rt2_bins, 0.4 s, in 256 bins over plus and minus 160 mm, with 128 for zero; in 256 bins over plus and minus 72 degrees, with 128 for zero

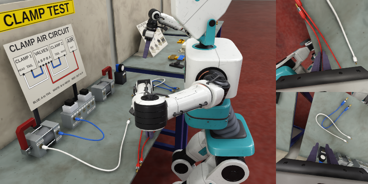R 388 -431 192, 24 0 -97, 0 100 0, 30. L 291 159 14, -5 -13 -99, 94 -35 0, 7. Base. Camera 177 1015 677, 16 -87 -46, -99 -16 -4

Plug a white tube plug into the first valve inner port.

0 128 128 128 128 128 128 195 131 125 129 128 128 126 255 128 128 128
